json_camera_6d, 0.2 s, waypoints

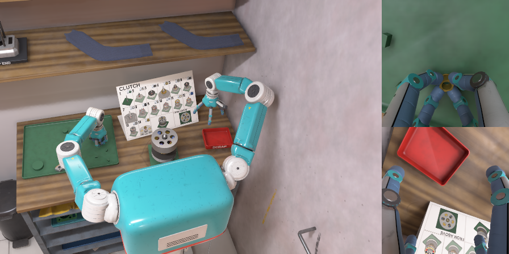R 92 -74 1880, -9 65 75, -100 -4 -9, 126, tips 0 -73 123, 72 0 123, 0 72 123, -72 0 123. L -478 83 1913, -9 65 75, -99 -12 -1, 11, tips 0 14 123, 13 0 123, 0 -10 122, -13 0 123. Base. Camera 1555, 9 -65 -75
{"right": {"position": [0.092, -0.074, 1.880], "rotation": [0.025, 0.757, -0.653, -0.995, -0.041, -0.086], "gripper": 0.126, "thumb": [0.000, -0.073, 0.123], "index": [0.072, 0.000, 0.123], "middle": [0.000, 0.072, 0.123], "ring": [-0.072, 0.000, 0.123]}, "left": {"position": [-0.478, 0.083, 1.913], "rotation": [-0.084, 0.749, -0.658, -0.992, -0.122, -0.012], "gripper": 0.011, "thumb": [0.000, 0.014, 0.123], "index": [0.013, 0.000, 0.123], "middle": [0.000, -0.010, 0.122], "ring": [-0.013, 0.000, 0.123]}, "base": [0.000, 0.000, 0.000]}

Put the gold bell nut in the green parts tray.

{"right": {"position": [0.091, -0.074, 1.881], "rotation": [0.025, 0.757, -0.653, -0.995, -0.041, -0.086], "gripper": 0.126, "thumb": [0.000, -0.073, 0.123], "index": [0.072, 0.000, 0.123], "middle": [0.000, 0.072, 0.123], "ring": [-0.072, 0.000, 0.123]}, "left": {"position": [-0.478, 0.083, 1.914], "rotation": [-0.084, 0.748, -0.658, -0.992, -0.123, -0.012], "gripper": 0.000, "thumb": [0.000, 0.013, 0.122], "index": [0.010, 0.001, 0.121], "middle": [0.000, -0.009, 0.121], "ring": [-0.010, 0.001, 0.121]}, "base": [0.000, 0.000, 0.000]}
